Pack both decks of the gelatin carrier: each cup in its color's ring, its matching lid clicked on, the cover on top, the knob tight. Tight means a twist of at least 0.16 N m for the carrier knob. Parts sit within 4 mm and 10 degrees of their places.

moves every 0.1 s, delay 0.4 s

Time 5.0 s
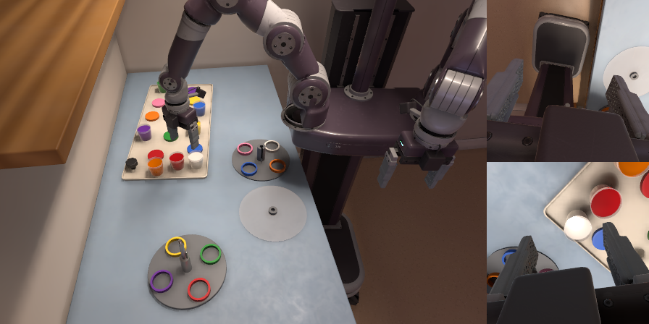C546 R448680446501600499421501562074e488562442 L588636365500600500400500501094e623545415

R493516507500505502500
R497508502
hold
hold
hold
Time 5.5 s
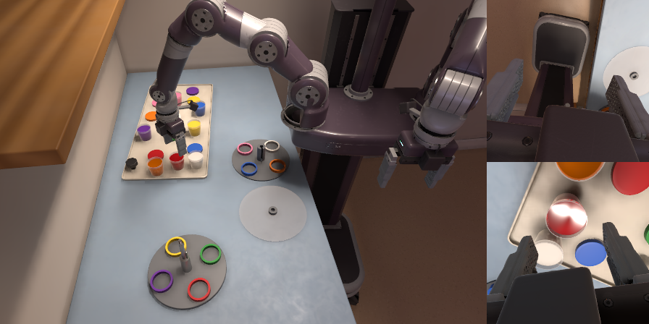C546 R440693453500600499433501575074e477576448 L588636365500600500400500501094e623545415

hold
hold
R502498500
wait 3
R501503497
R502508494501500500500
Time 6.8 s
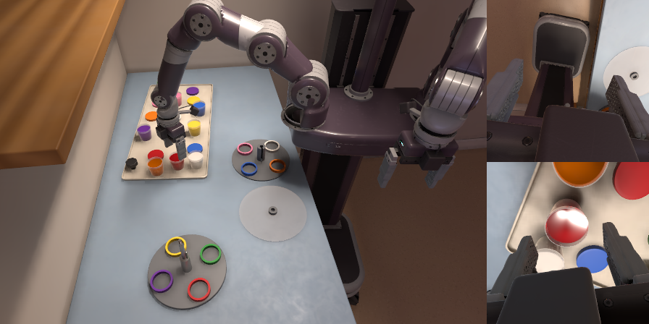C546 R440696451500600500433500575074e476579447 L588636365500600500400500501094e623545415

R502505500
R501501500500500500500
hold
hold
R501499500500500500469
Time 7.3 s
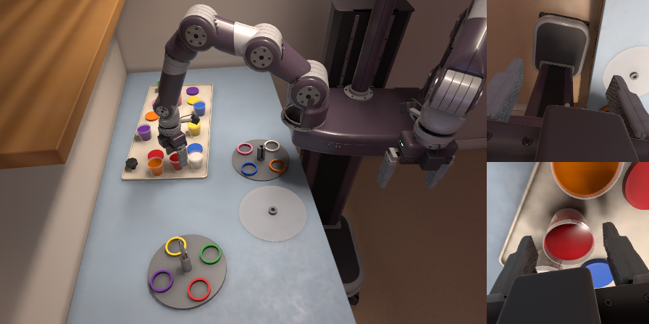C546 R441704451500600500433500575074e473584447 L588636365500600500400500501094e623545415

hold
hold
hold
R501497500
R501489500
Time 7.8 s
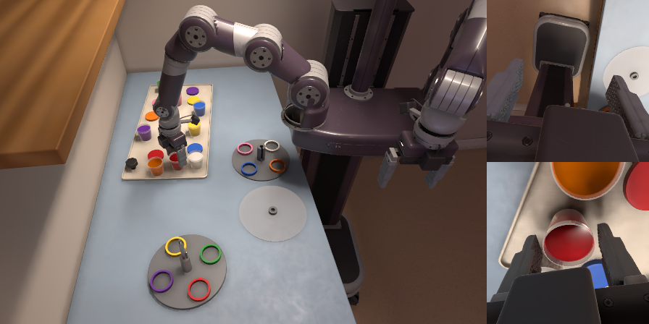C546 R440704451500600500433500575053e473585447 L588636365500600500400500501094e623545415

R501479500
R503466498500499500500
R506456496500498500500
R516453489500497500500
R526457481500496499500
R536469473500495499500
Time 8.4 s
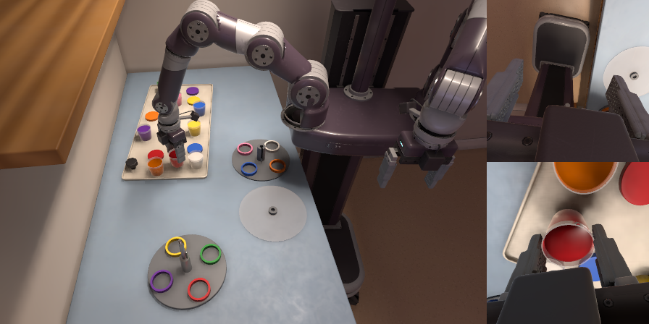C546 R441696451500600500433500574053e476578446 L588636365500600500400500501094e623545415

R541481469499495499500
R543489465499496499500
R543492462499496499500
R540494459500495499500
R536495456500495499500
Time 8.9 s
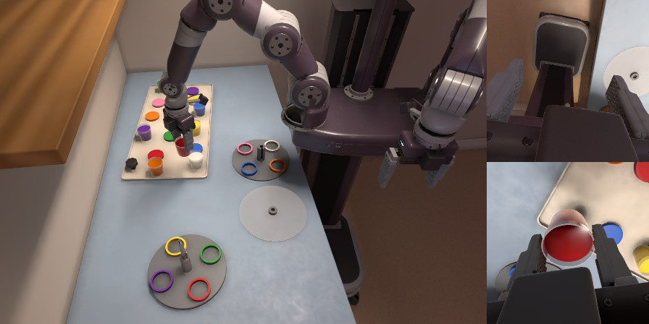C546 R454677440499600500428499569053e491560439 L588636365500600500400500501094e623545415

R532495454499495499500
R530495452499495499500
R526495450499496499500
R523495449499496499500
R517495447498495500500
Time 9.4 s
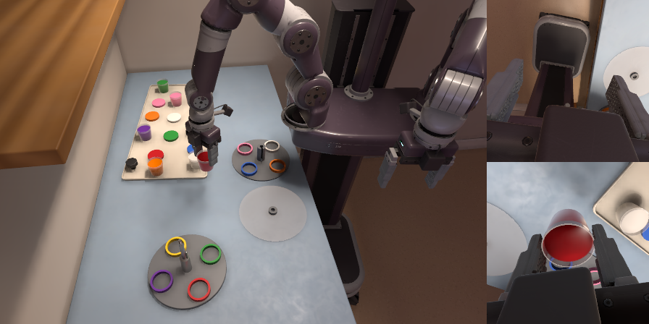C546 R475674416499600501422499563053e502554426 L588636365500600500400500501094e623545415

R512496445498495500500
R506497444499495499500
R502497443499496499500
R498495443498496500500
R495494444498495500500
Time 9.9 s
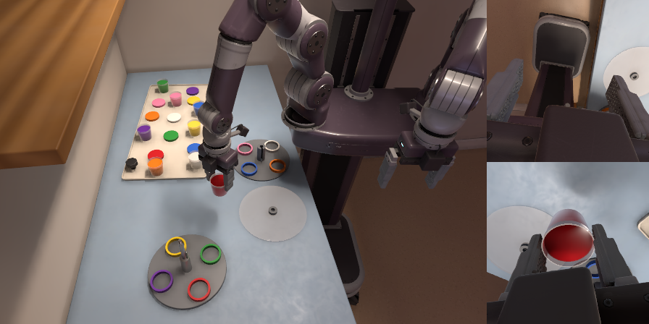C546 R483672392499600501418499557053e510553411 L588636365500600500400500501094e623545415

R490493445499495500500
R486494446499496500500
R483499448499496500500
R481507450499495500500
R481520456499495500500
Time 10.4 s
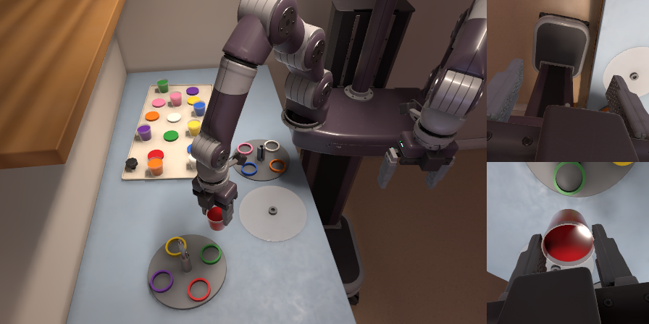C546 R480670360500600501413500549053e510560397 L588636365500600500400500501094e623545415

R484532465498495501500
R491539479498496501500
R497539491499497501500
R501532498499498501500
R502522501
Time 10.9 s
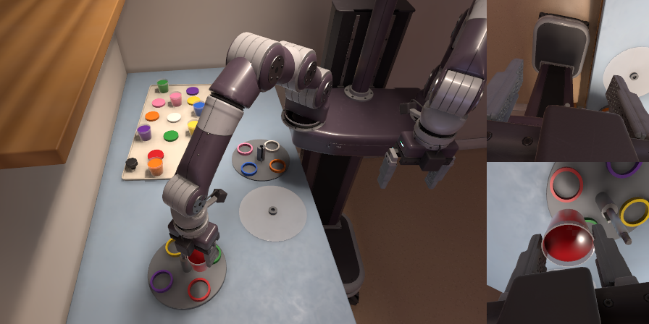C546 R472677338501600501410500543053e504578383 L588636365500600500400500501094e623545415

R501510501
R501502501
R501499501
hold
hold
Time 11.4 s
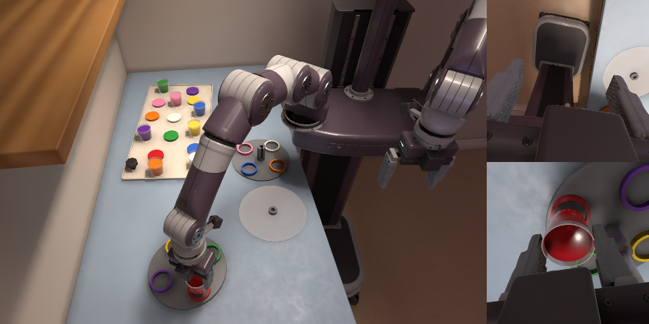C546 R471692336500600500408500540053e501588378 L588636365500600500400500501094e623545415

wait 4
R501506504
R500513505
R500515504
R500512502
R501508502
R501504501
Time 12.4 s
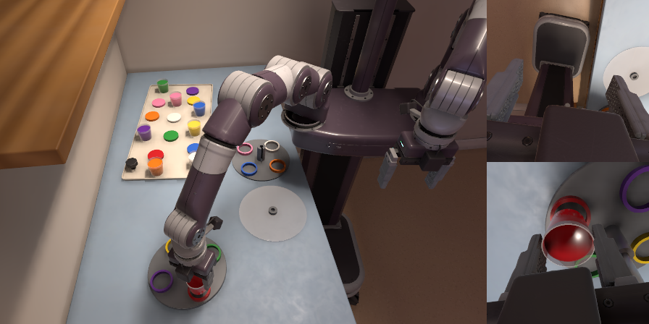C546 R471694337500600500408500540053e500590378 L588636365500600500400500501094e623545415

R501501501
hold
hold
hold
R501502501
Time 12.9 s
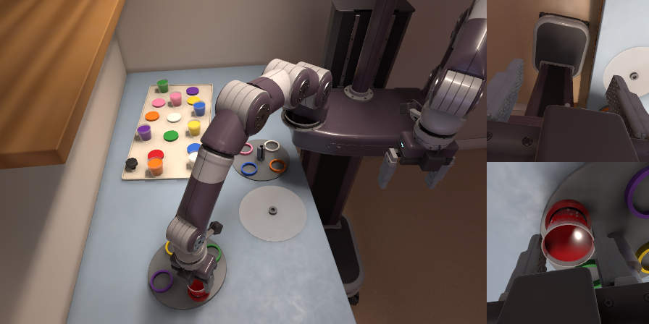C546 R471700337500600500408500540053e499593377 L588636365500600500400500501094e623545415

R501505501
R501504501
R501501501500499500522
hold
R501500501500500500500
hold
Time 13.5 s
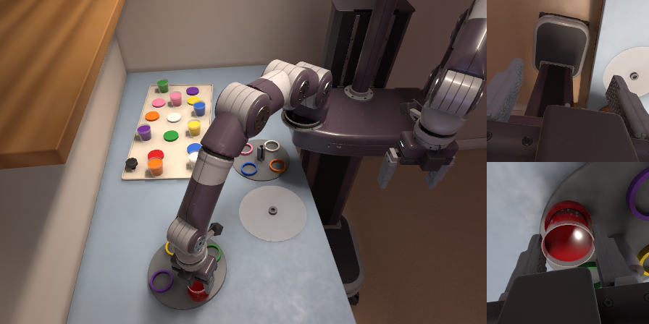C546 R471702337500600500408500540053e499594377 L588636365500600500400500501094e623545415

R500497501
R501488501
R501478501
R501465500
R501455500
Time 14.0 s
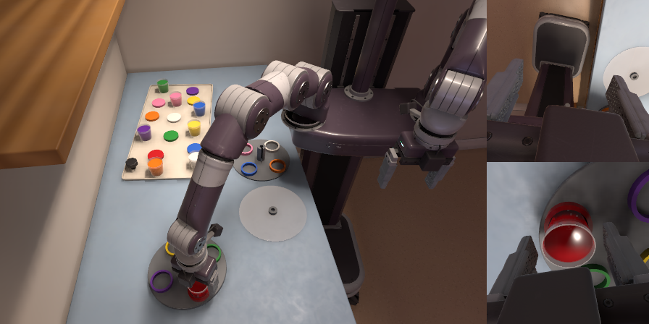C546 R470702337500600500408500539075e499595377 L588636365500600500400500501094e623545415

R502447501
R502444503
R500444509
R498449518
R496462532
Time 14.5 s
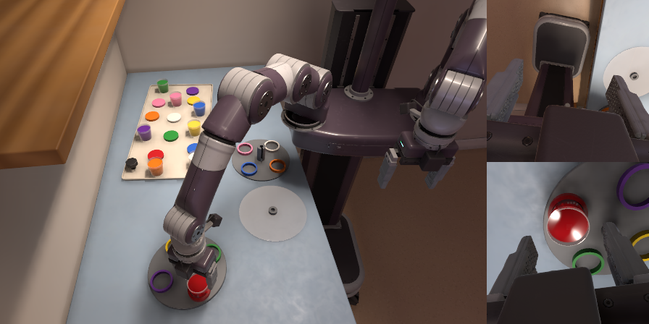C546 R471683337500600499408500539075e502582381 L588636365500600500400500501094e623545415

R495476544
R494492553
R494503556
R494509556
R494510556
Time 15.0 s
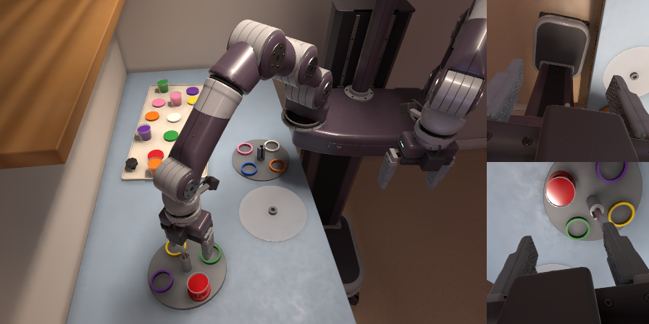C546 R469662346500600499408500539075e506565394 L588636365500600500400500501094e623545415

R494509556e491490523 Le500501500
R494508555
R494508555
R494509555
R494510556
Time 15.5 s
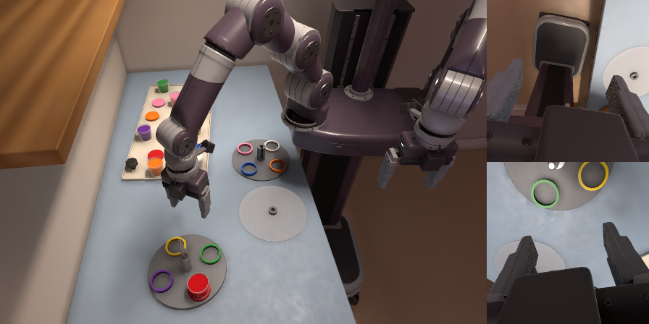C546 R466665375500600499408500539075e503557407 L588636365500600500400500501094e623545415

R494510556
R494510555
R494509555
R495508556
R494508556
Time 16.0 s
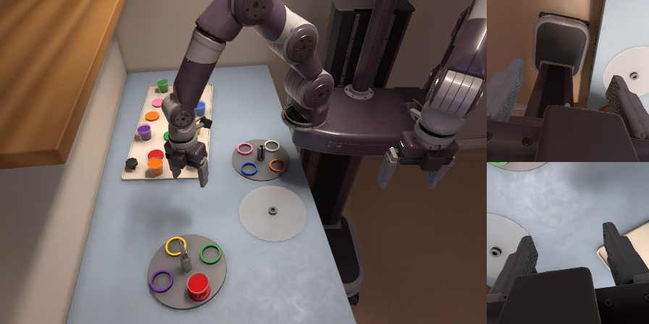C546 R462670403500600499408501539075e499556421 L588636365500600500400500501094e623545415

R494509557
R494510557
R494510557
R494511557
R495511557
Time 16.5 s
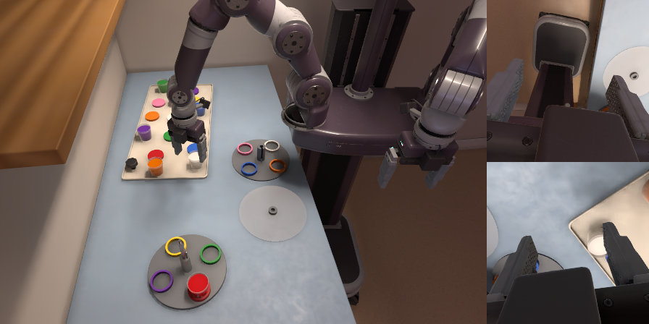C546 R458675434500600499408501539075e493558436 L588636365500600500400500501094e623545415

R495510556
R495509556
R494509555
R494510554
R495511553
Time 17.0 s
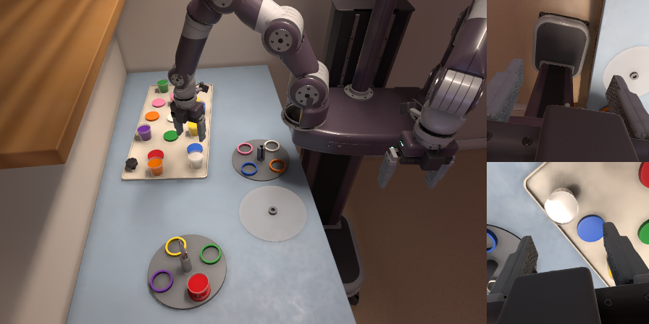C546 R454681463500600499408501539075e489564454 L588636365500600500400500501094e623545415

R495513548
R497515541
R499516528
R499514516
R500508506
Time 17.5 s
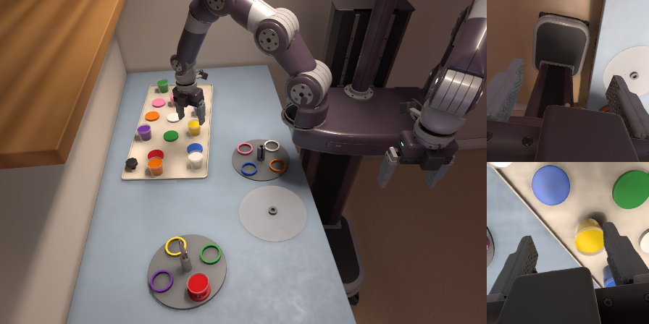C546 R451686488500600499408501539075e487574470 L588636365500600500400500501094e623545415

R501503501
hold
hold
hold
hold
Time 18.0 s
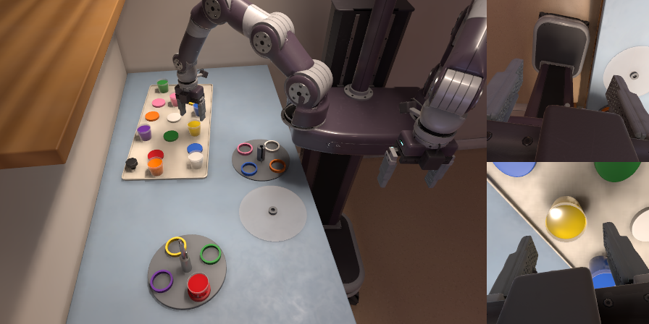C546 R450693499500600499408500539075e486580476 L588635366500600500400500501094e623545415

R500499499
R500499498
hold
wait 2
R503509498
R504519498
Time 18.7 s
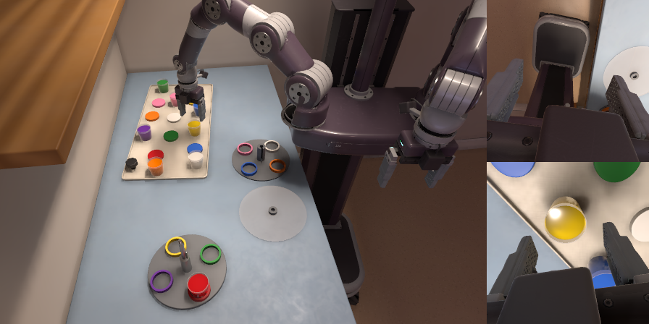C546 R450693499500600500408500539075e486580476 L588636365500600500400500501094e623545415

R502524498
R501521499
R501514499
R501506500
hold
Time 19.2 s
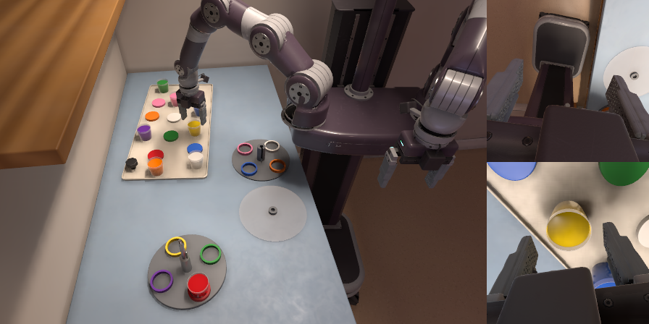C546 R451699498500600500408500539075e484585477 L588636365500600500400500501094e623545415

hold
R501499499500500500468
hold
hold
hold
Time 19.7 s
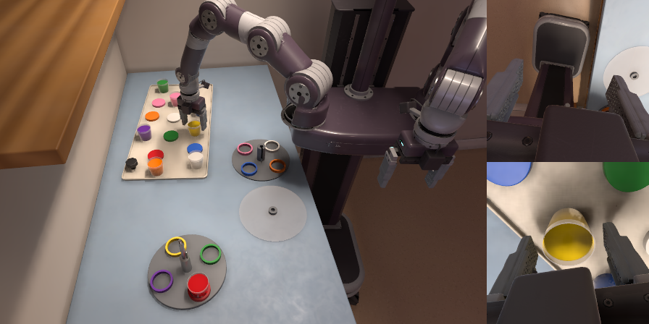C546 R451704498500600500408500539075e483588478 L588636365500600500400500501094e623545415

R501498500
R501490500
R501479499
R501466495500499500500
R500458488500498500500
R499462472500496500500
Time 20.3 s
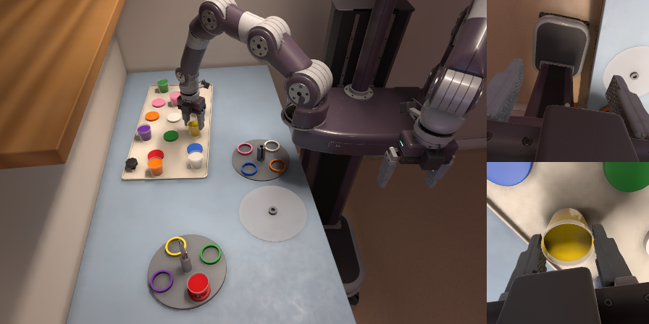C546 R451701498500600500408500539053e483587477 L588636366500600500400500501094e623545415

R498472456500495500500
R500485447500495499500
R502494445499495499500
R503499444499495500500
R502500443499494500500
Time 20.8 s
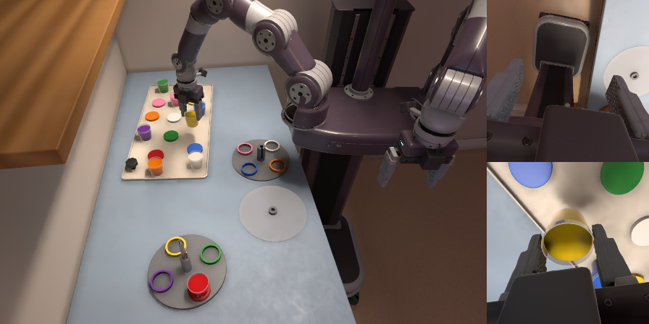C546 R450685487499600501406499535053e487572468 L588635366500600500400500501094e623545415

R503502443499494500500
R503502442499495500500e492497467 Le500501500
R502502442499495500500
R500502442499494500500
R500502442499494500500
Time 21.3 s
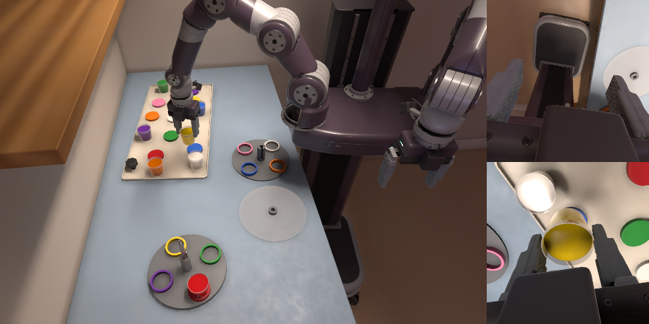C546 R451685455500600501403500525053e486567450 L588636365500600500400500501094e623545415

R501502443499495500500
R502502444499495500500
R502501445499495500500
R501500444499495500500
R501500443499495500500
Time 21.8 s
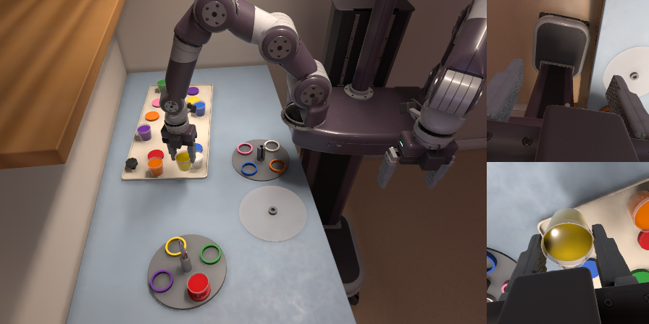C546 R451686428500600501401500516053e484567431 L588636365500600500400500501094e623545415

R501500443499494500500
R501500444498494500500
R500501443498495500500
R500502444499495501500
R501506450499495501500
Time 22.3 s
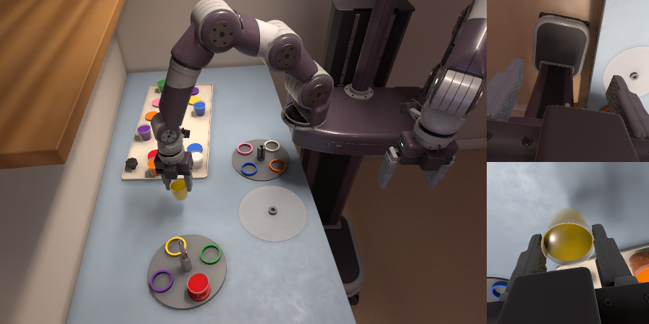C546 R451687396500600501400500506053e486571413 L588636365500600500400500501094e623545415

R501509459499496500500
R501512472499497500500
R501511484
R501506494
R501501498
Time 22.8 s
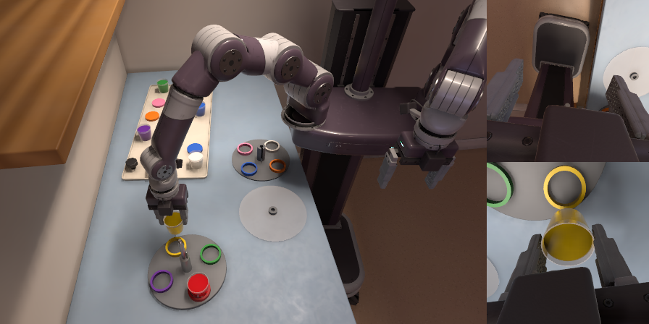C546 R451690371500600501400500498053e488579398 L588636365500600500400500501094e623545415

hold
hold
hold
hold
R501498502
R501498503
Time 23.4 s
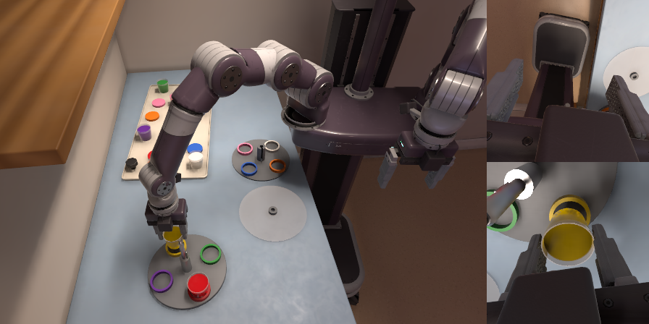C546 R451693368500600500400500497053e487582395 L588636365500600500400500501094e623545415

hold
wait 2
R499505501
R499511501
R500513502
R500511501
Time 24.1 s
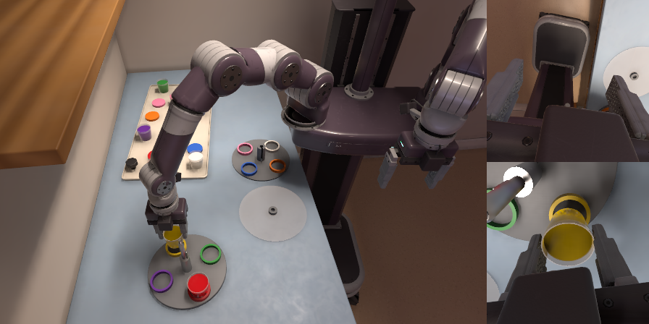C546 R451693368500600500400500497053e487582395 L588636365500600500400500501094e623545415

R501508501
R502504501
hold
R501499501
hold
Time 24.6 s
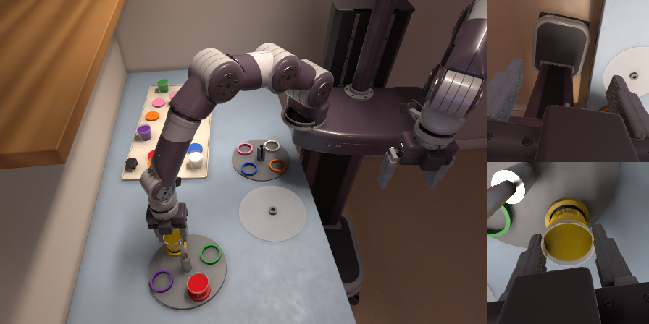C546 R451699368500600500400500497053e485587394 L588636365500600500400500501094e623545415

hold
R501502501
R501505501
hold
R501501501500500500521
hold
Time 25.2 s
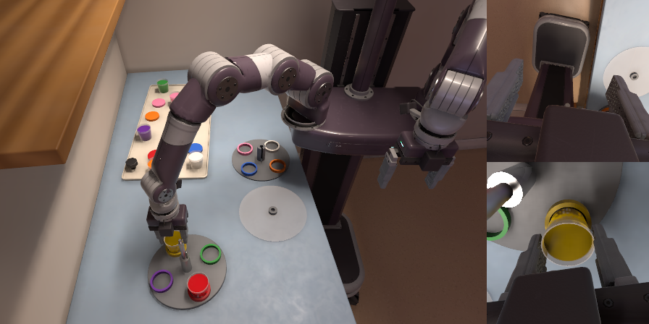C546 R451700368500600500400500497053e485588394 L588636365500600500400500501094e623545415

hold
hold
R500497501
R500489501
R499480503
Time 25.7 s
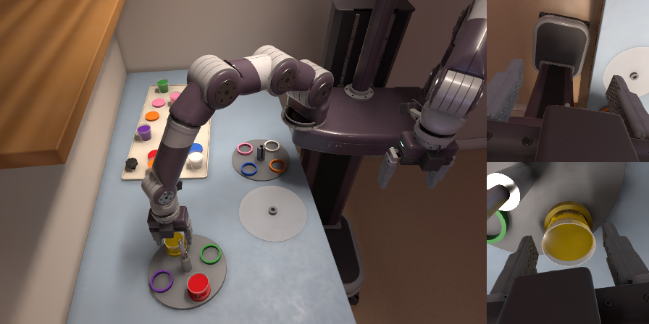C546 R451702369500600500400500497074e485589394 L588636365500600500400500501094e623545415

R495474515499504500500
R490473529498509500500
R486479541498514500500
R483488548498517500500
R482494550498519500500
R481497549498520501500
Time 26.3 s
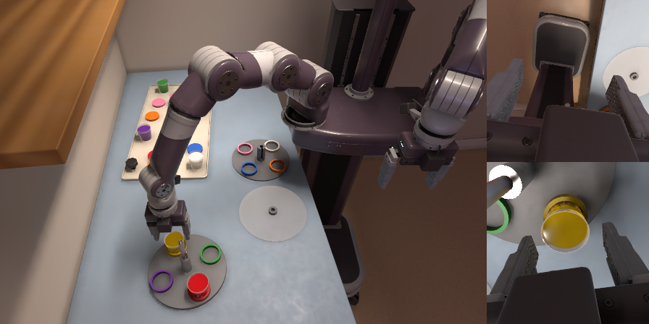C546 R448692374500600498400500503074e485581400 L588636365500600500400500501094e623545415

R482499550498520501500
R482499550498520501500
R482498550498520501500
R480497550498520502500
R479497550498520502500
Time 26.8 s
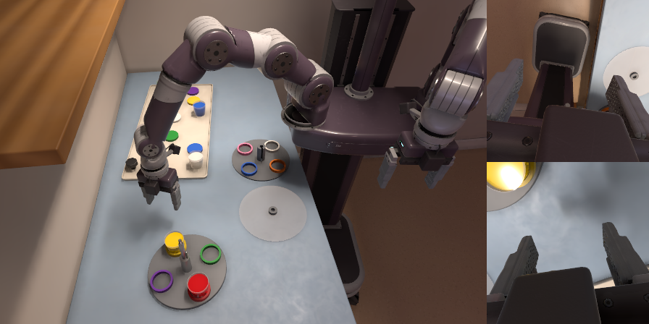C546 R438689399498600494407500536074e480576416 L588636365500600500400500501094e623545415

R479497551498520502500
R480497550499519502500
R481496550499519503500
R482498549499520503500
R482499549499520503500
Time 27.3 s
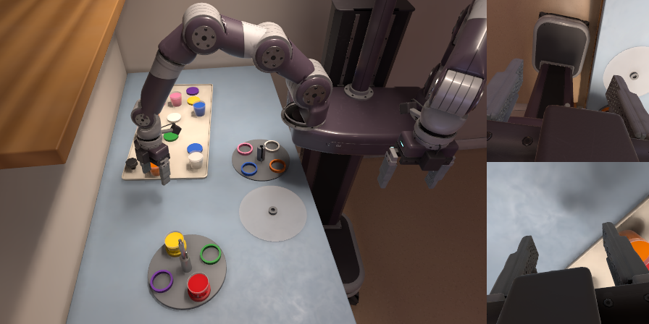C546 R428688425493599491426501567074e476577434 L588636365500600500400500501094e623545415

R481499550499520503500
R482498552499520503500
R482498552500520503500
R481498551500520503500
R480499551500520503500
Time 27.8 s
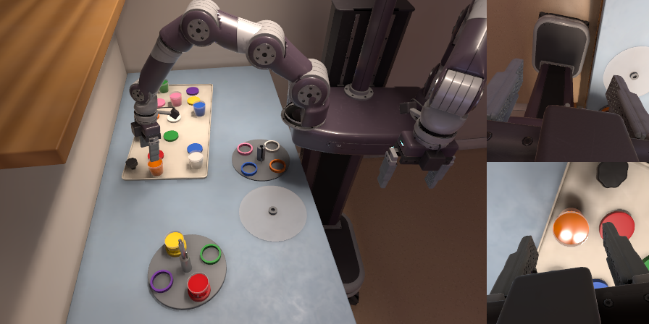C546 R419687448486599491450501587074e474581449 L588636365500600500400500501094e623545415

R479500550500519503500
R479503547501518503500
R482506541501516503500
R488509528501512503500
R493511516501507502500
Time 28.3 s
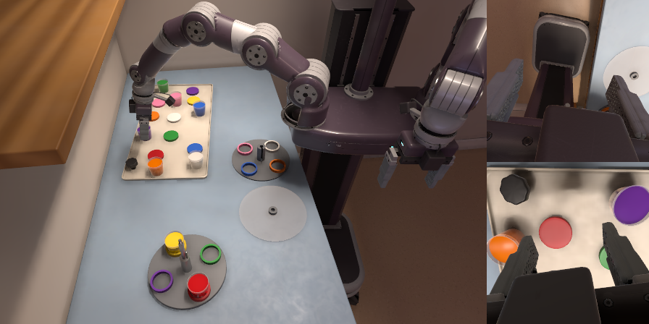C546 R408687475480598496484501599074e473590462 L588636365500600500400500501094e623545415

R497507507
hold
hold
hold
hold
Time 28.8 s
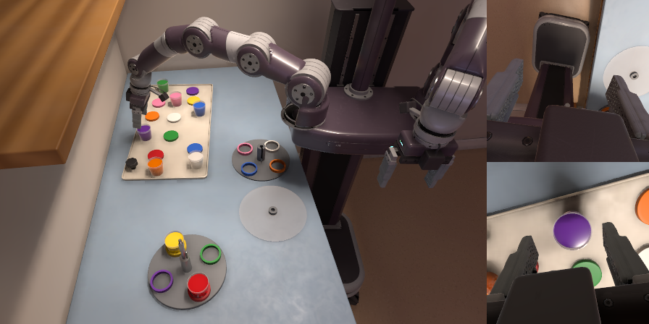C546 R401691491476597501505500600074e471601468 L588636365500600500400500501094e623545415

hold
R501499498
hold
R501499498
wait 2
R504510500
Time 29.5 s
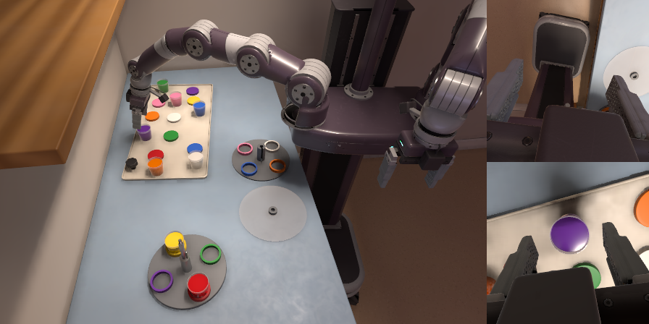C546 R401692491476597501505500600074e471601467 L588636365500600500400500501094e623545415

R505521501
R504526501
R502523500
R501516499
R501507499
